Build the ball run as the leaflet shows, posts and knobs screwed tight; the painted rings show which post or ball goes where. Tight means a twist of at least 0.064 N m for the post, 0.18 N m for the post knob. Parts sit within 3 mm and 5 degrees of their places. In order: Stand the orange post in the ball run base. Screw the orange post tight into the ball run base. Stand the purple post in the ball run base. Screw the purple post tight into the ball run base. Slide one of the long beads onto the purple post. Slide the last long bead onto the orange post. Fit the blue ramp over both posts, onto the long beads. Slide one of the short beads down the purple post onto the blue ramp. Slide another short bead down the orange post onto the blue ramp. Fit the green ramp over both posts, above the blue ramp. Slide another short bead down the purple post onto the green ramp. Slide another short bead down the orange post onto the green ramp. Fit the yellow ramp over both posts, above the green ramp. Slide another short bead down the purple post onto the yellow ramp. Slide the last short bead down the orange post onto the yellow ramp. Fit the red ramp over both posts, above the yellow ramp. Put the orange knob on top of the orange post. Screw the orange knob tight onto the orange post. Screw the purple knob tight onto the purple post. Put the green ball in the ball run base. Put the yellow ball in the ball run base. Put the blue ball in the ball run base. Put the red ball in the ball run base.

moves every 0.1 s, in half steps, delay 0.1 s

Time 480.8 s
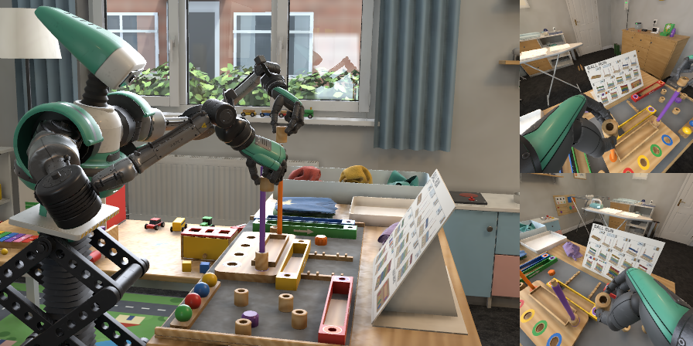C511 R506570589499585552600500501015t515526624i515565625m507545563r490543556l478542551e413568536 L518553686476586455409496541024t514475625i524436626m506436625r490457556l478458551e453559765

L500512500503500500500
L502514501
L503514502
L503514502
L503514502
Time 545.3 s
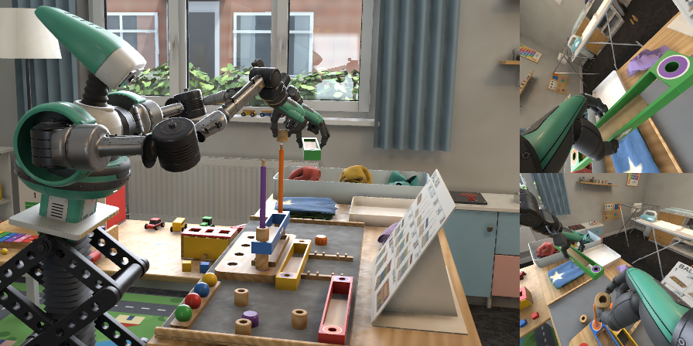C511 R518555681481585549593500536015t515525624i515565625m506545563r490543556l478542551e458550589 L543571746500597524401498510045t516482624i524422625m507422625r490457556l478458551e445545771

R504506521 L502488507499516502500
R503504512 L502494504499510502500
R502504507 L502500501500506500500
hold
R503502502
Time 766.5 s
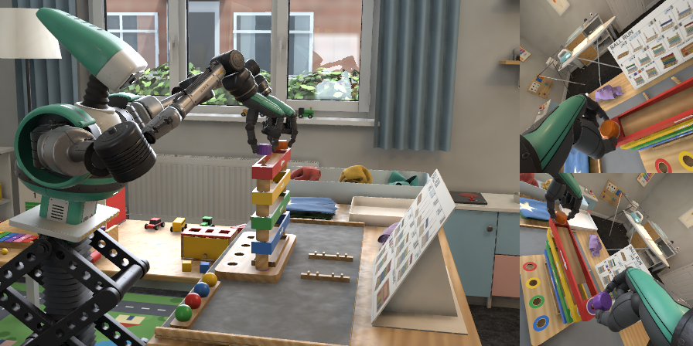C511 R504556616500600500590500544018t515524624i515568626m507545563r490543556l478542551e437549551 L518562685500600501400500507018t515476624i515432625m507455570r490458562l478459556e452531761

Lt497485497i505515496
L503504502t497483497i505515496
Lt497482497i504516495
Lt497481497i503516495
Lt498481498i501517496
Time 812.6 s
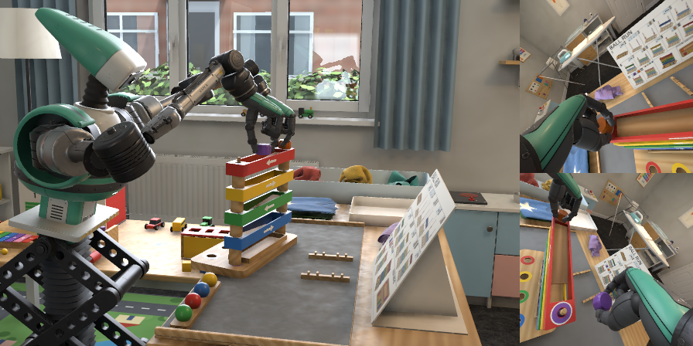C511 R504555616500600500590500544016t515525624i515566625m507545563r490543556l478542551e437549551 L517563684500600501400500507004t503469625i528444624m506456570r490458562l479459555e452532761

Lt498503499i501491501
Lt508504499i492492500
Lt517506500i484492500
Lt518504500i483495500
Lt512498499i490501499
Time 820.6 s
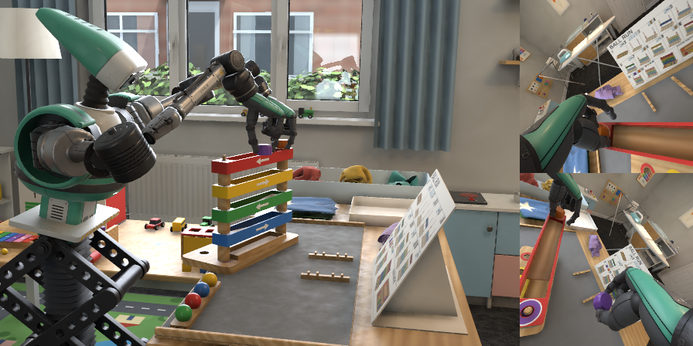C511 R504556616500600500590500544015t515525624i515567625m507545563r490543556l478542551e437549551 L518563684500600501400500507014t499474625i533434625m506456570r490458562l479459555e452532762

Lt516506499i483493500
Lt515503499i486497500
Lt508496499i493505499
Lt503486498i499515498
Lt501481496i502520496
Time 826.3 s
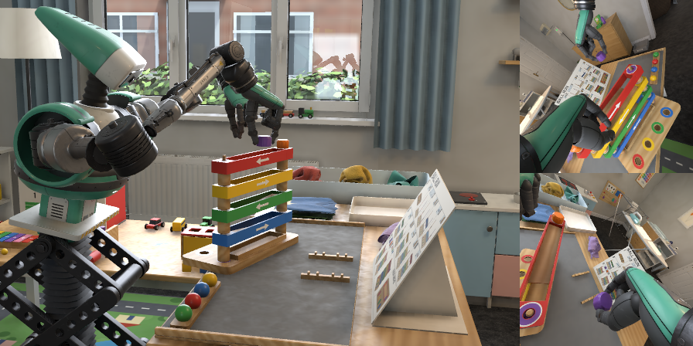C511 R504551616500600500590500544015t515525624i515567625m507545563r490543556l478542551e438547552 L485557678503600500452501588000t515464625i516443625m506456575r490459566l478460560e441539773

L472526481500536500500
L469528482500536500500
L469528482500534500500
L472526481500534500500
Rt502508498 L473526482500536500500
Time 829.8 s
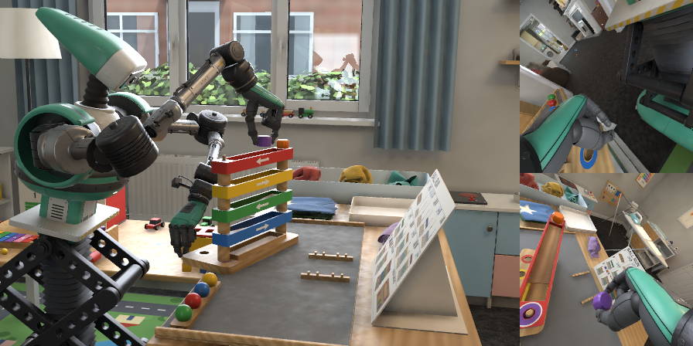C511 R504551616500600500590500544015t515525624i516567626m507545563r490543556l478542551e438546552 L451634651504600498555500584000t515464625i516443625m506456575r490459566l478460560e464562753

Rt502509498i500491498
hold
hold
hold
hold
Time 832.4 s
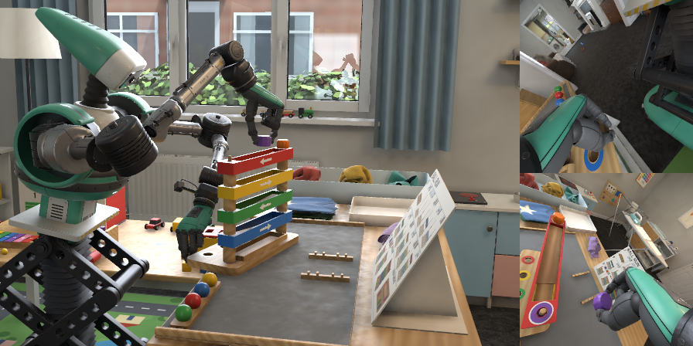C511 R504550616500600500590500544014t514526624i515565625m507545563r490543556l478542551e438546552 L456634642504600498547500588000t516464625i516443626m506456575r490459566l478460560e468563745

L516502489498494499500i499496500
L516502489
L516502489500496497500
L516500489501496498500
L517500488500496500500i499499500
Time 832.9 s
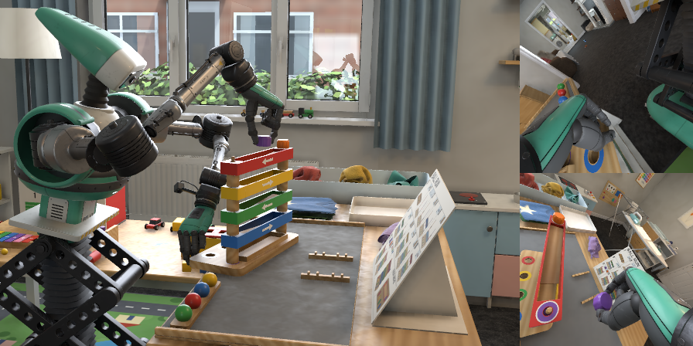C511 R504550616500600500590500544014t514526624i515565625m507545563r490543556l478542551e438546552 L458634640504600498544500590001t516464624i516441626m506456575r490459566l478460560e469563744

L517502488498496499500t495498499
L517502488498496499500i499500500e508490479
L516502489498496499500e510490477
L517500488498496499500t494498499i499500500
Rt501508498i501491498 L516502489500496500500
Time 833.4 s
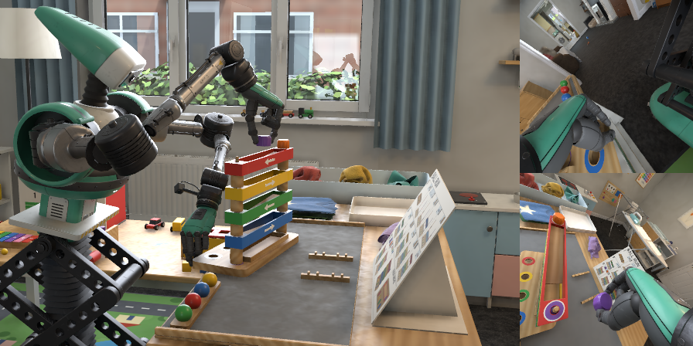C511 R504550616500600500590500544013t514526624i515565625m507545563r490543556l478542551e438546552 L460634637504600498540500592000t516464624i516441626m506456575r490459567l478460560e470562741

L518500489498496499500i499501500
L517502488498496499500t493498499
L516502489498496499500i500501500
L516502489498496499500i500501499
L517502488498496499500
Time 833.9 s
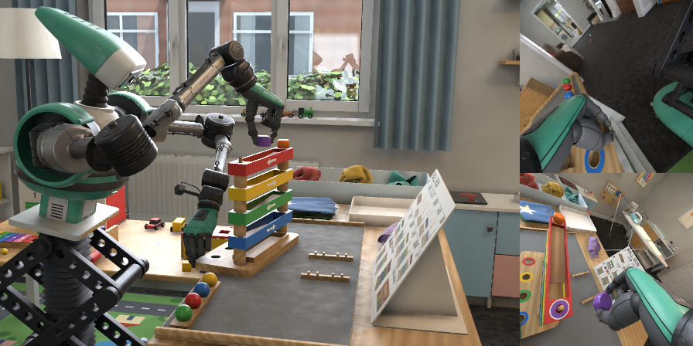C511 R504550616500600500590500544013t514526624i515564625m507545563r490543556l478542551e438546552 L461634635504600498537500593000t516465624i516442626m506456575r490459567l478460560e471563739

L517502490t492497499
L515502494500498500500t492496499
Lt497495499i500502500m500500499r500500499l501500499
Lt499491497i501506498m500500497r500500497l501500498
L511502498t499492497l501500497
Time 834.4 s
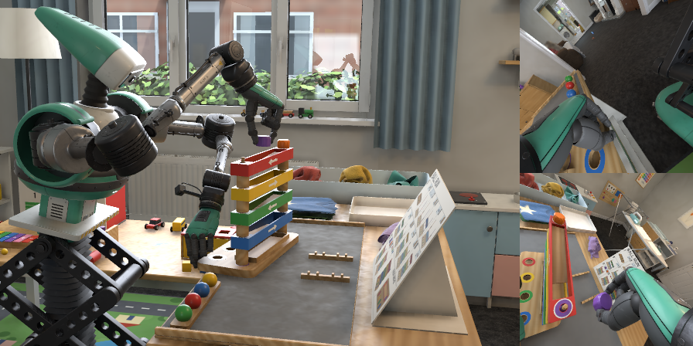C511 R504550617500600500590500544013t514526624i515564625m507545563r490543556l478542551e438546552 L462634633504600499534500594000t517465625i516443625m506456574r490459566l479460560e471563738

Lt498496498i500503499m500500497r500500497
L510500500t497500500m500500497r500500497l500500498
Lt497498499i500503499m500500497l500500498
Lm500500497r500500497l500500498
L513502500m500500497l500500498
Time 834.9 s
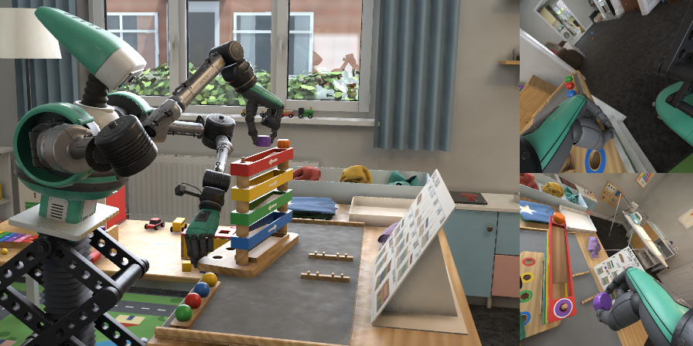C511 R504550616500600500590500544013t514526624i515564625m507545563r490543556l478542551e438546552 L462634633504600499535500594000t518460623i516446624m506456569r491460562l479460556e471563737

L515502496500498497500t497499500i500502500r499499498l500499498
L518500496500496497500
L519502494498496499500t497498500
L522502494500496500500t497499500
L522502494500494500500t497500500i500500499m500500501r500500501l500500501
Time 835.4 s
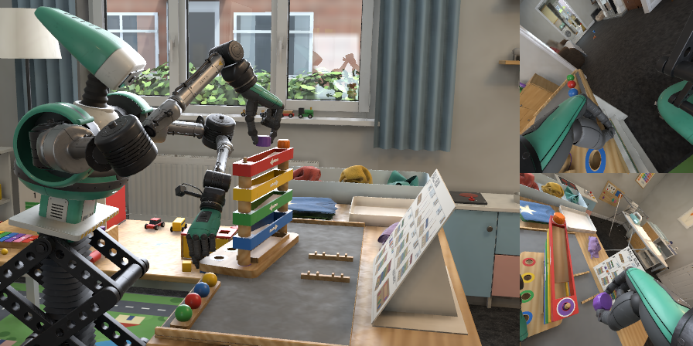C511 R504550616500600500590500544013t514526624i515564625m507545563r490543556l478542551e438546552 L464634632504600498533500595000t518460624i517447625m507456566r490459559l479459553e472563737

L522502494t497501500i500499500m500500502r500500502l500501502
L522502494498496499500t497502500m500500503
L522500494500494497500i499498501r500500502l501501502
L522500494m500500503r500500502l501500502
L522500494500496500500t496502501r500500502
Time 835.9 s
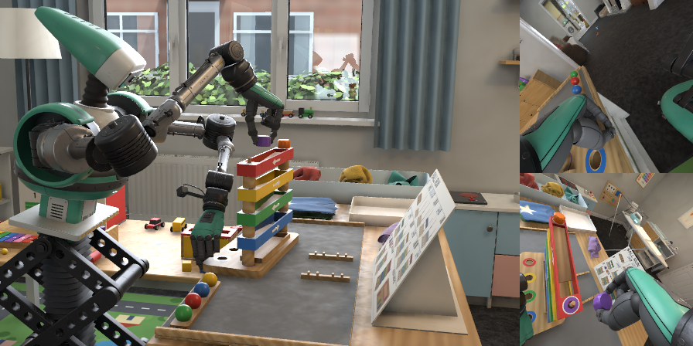C511 R504550616500600500590500544013t514526624i515564625m507545563r490543556l478542551e438546552 L466634630505600499529500596000t519460624i517445625m507456570r490459562l479460556e472563735

L522502494500494500500r500500502l500500502
L522502494t497502500m500500501
L524502495498496499500m500500501
L524502495498496499500r500501501
L522502497500494497500i500498500m500500501
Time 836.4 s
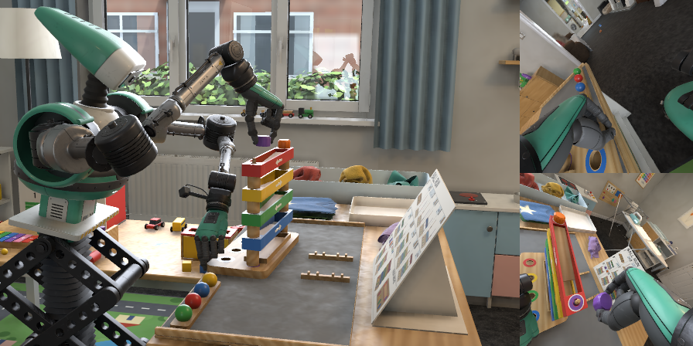C511 R504550616500600500590500544013t514526624i515564625m507545563r490543556l478542551e438546552 L469633628504600499525500597000t518461624i516445625m507456572r490459564l479460558e473563733

L521502496
L521502496500496500500t497501500i499500500
L522502494500494500500t497497499i500503499m500500499r500500499l500500499
L524502495t497495499i500505499m500500497r500500497l500500498
L522502497498496499500
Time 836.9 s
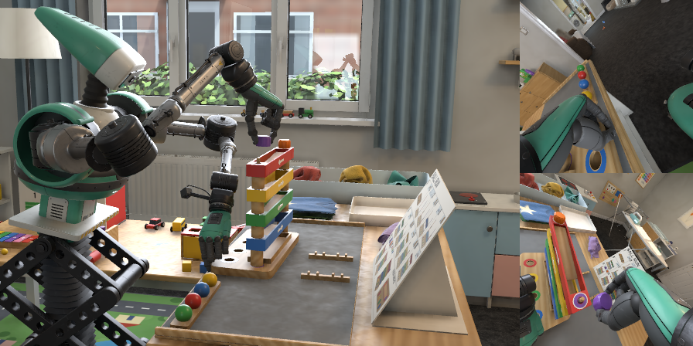C511 R504550616500600500590500544013t514526624i515564625m507545563r490543556l478542551e438546552 L471633626504600499521500598000t519461623i517445625m507456572r490460564l479460558e473563732

L522502497498494499500t497497499i500503499m500500497r500500497l501499498
L522502497t497499500i500501500m500500497l501499498
L522502497501496498500t497501500i499500500r500499498
L522502497501494498500i500499500m500501500r500499500e506488482
L524502498t497502500m500500502l500501501e505488484
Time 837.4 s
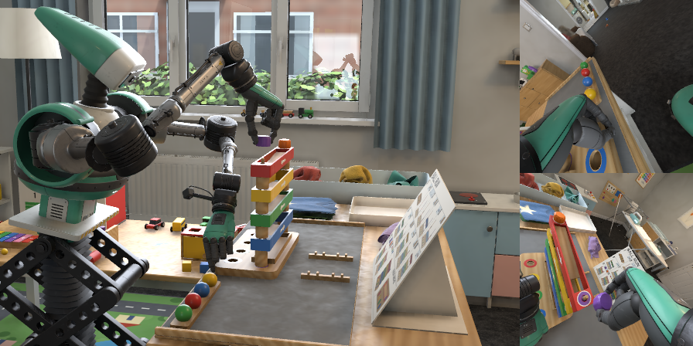C511 R504550616500600500590500544013t514526624i515564625m507545563r490543556l478542551e438546552 L474633624504600500517500599000t519460623i517446625m507456568r490459560l479459555e474563730

L521502498498496499500i500498500r500500502l500501502
L517502500m500500502r500500502l500501502
L514502501m500500502r500500502
Lt496500500i499501500m500500501
Lt497498500i500503500m500500499r500500499l500500499
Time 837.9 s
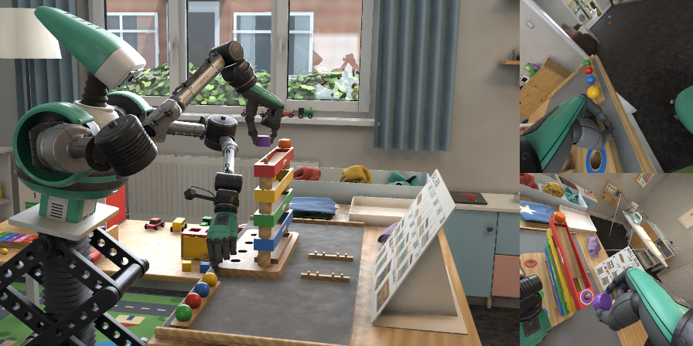C511 R504551616500600500590500544013t514526624i515564625m507545563r490543556l478542551e438546552 L476633624504600499515500599000t519460623i517446625m507456571r490459563l479461557e474563730

Li500503499m500500497r500499497l500499498
Li500501499
Lt497500500
L510502503t496501500i499499500m500500501r500500501
L502500504t496502500i499499501l501501501
L492492507m500500502r500501502l501501502
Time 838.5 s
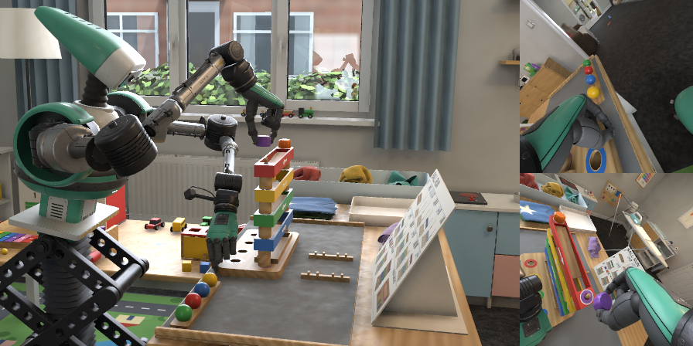C511 R504551616500600500590500544013t514526624i515564625m507545563r490543556l478542551e438546552 L476633624504600499515500599000t518460624i517445624m507456569r490459561l478460555e474563730

L490470513t497502500i500499500m500500502r500501502
L493448522t499503500i500498500m500500502r500500502l500500502
L499440532500498500500t500502501m500500502r500500502l500500502
L502518494500500500500m500500502r500500502
Lm499500502l500500502
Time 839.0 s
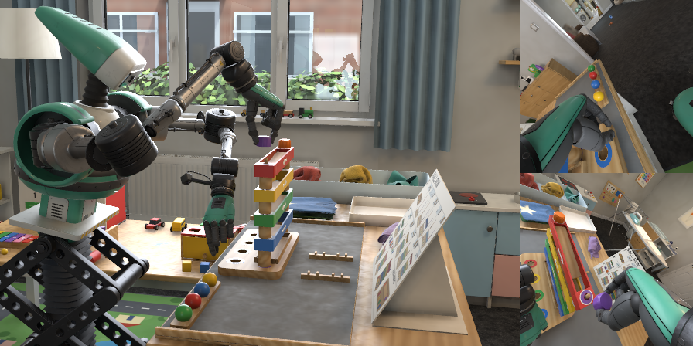C511 R504550617500600500590500544013t514526624i515564625m507545563r490543556l478542551e438546552 L474626627506600499514501599000t515464625i516443625m507456572r490459564l479461558e473559734

Lr500500502
Lm500500501
Lm500500501
L502502504
L505504506499498502500
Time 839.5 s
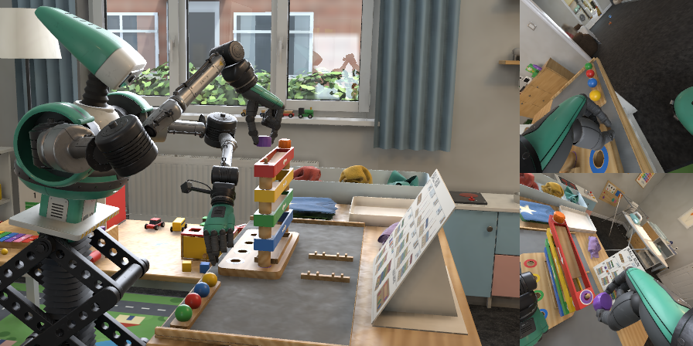C511 R504550616500600500590500544013t514526624i515564625m507545563r490543556l478542551e438546552 L474629625505600499515500599000t515464625i516443625m506456574r490459566l479461560e473561732

L507504508
L508502509498496503500
L507502510498494503500
L508504513498494503500
L508504513498494503500
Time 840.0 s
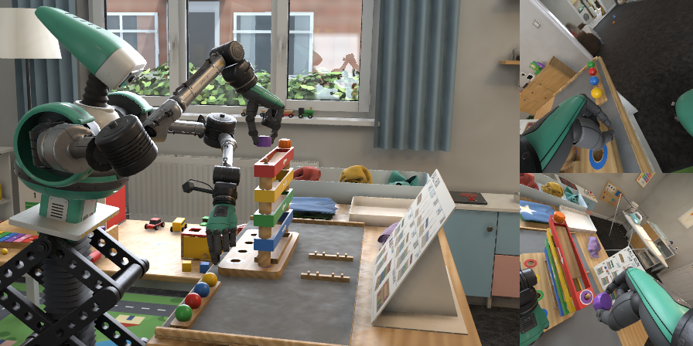C511 R504551616500600500590500544013t514526624i515564625m507545563r490543556l478542551e438546552 L475629627503600497511502599000t515464625i516443625m506456574r490459566l479461560e472562735

L509504512498494503500e501492498
L510502513499494502500
L510502513499494502500
L510502513498494503500
L512504511498494503500
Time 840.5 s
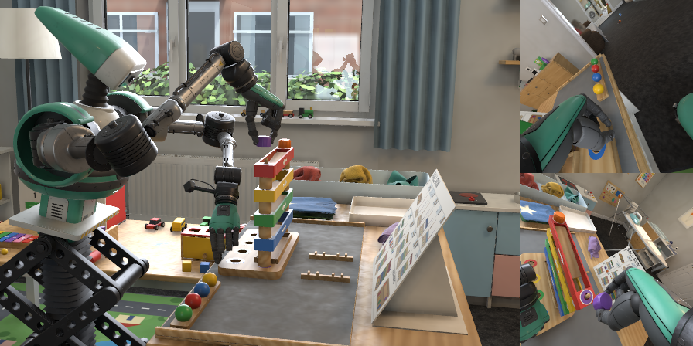C511 R504551616500600500590500544013t514526624i515564625m507545563r490543556l478542551e438546552 L476629630501600496506504600000t515464625i516442625m506456574r490459566l479461560e471561738

L513504512498494503500
L515504514499494502500i499501500
L516504512499494502500
L519502514499494502500
L521502516499492502500
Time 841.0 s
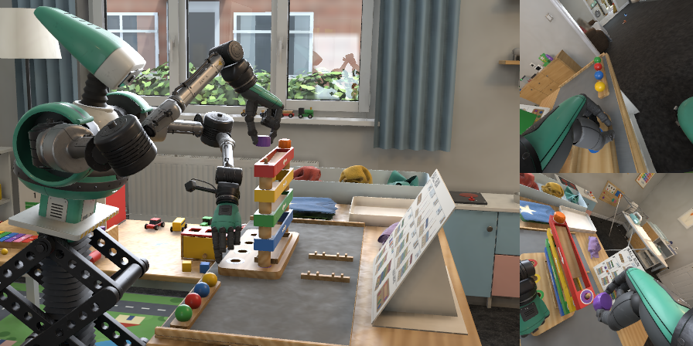C511 R504550616500600500590500544013t514526624i515564625m507545563r490543556l478542551e438546552 L476629632499600494502506600000t515464625i517441626m506456574r490459566l479461560e470562741

L521504516499492502500i498501500
L520506513498492503500
L524506515499492502500
L525506516499492502500
L525504516499492502500i498499500
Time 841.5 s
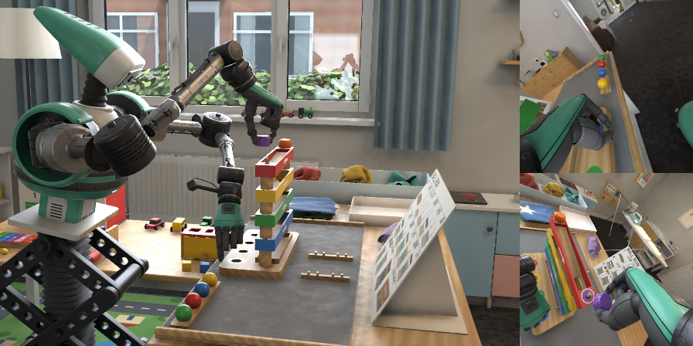C511 R504550616500600500590500544013t514526624i515564625m507545563r490543556l478542551e438546552 L478630635496600492496507600000t515464625i516445625m506456574r490459566l479461560e468562744

L525504516499492502500i498498500
L524504515499492502500i498497500
L522506514497492500500i498495501
L526506515498492499500i498496501
L525506516499492502500
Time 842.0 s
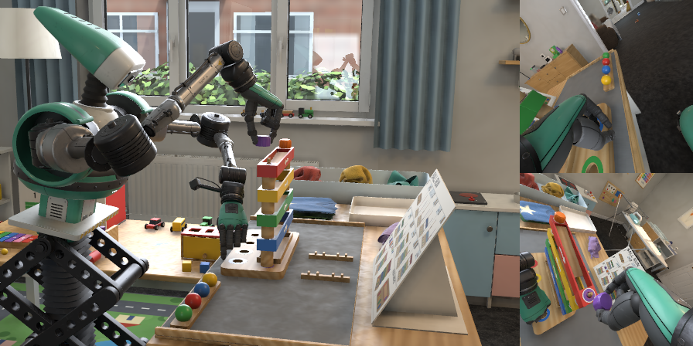C511 R504550616500600500590500544013t514526624i515564625m507545563r490543556l478542551e438546552 L479630637494599490490509599000t515464625i516445625m506456574r490459566l479461560e467563747

L525506516499492502500i497495501
L524508515499492502500i497494501
L528508516500492500500
L530508517500492500500i497495501
L528508519499490502500
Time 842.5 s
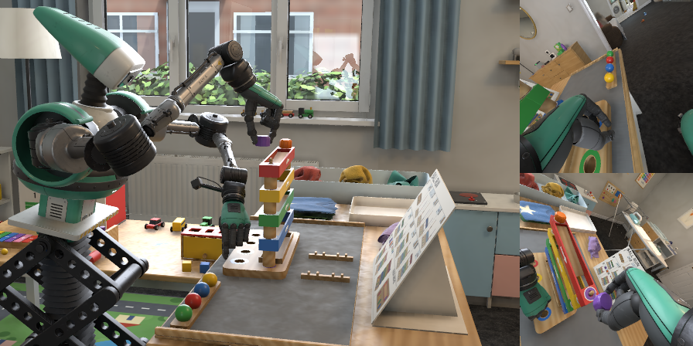C511 R503550616500600500590500544013t514526624i515564625m507545563r490543556l478542551e438546552 L481630639492599489485510598000t515464625i516442625m506456574r490459566l479461560e466563749

L525508516499492502500
L527508518500492500500
L528508519500490500500
L527508518499490502500
L527508518499492502500
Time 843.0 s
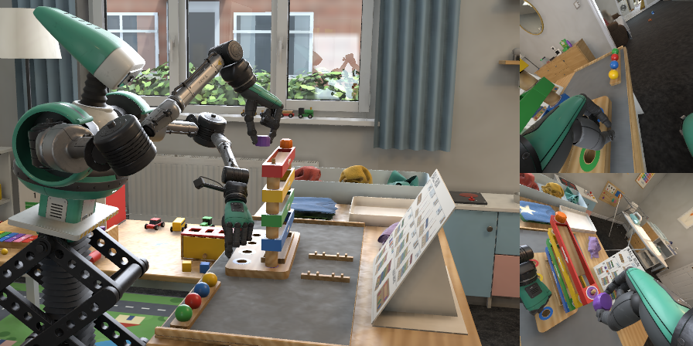C511 R504550616500600500590500544013t514526624i515564625m507545563r490543556l478542551e438546552 L482630642490599486479511597000t515464625i516443625m506456574r490459566l479461560e463564752

L530508520499492502500
L527508518499492502500i497493502
L530508520500490500500
L528508519499490502500
L531508518499492502500i497492501
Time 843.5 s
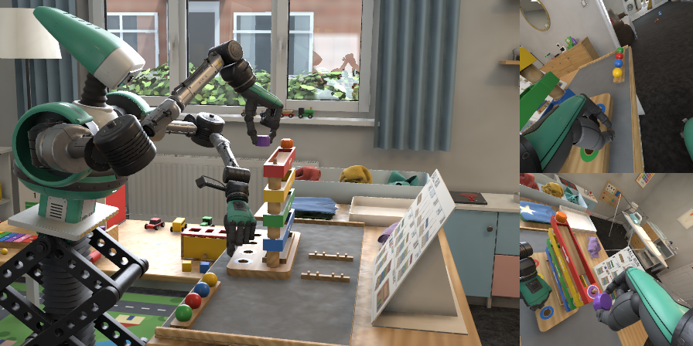C511 R503550616500600500590500544013t514526624i515564625m507545563r490543556l478542551e438546552 L484630645489598484474512596000t515464625i516445625m506456574r490459566l479461560e462564755

L530508517499492502500
L531510518500490500500i496491502
L528510519500490500500
L526510519499492502500i496488503e502492501
L525510516i496487502
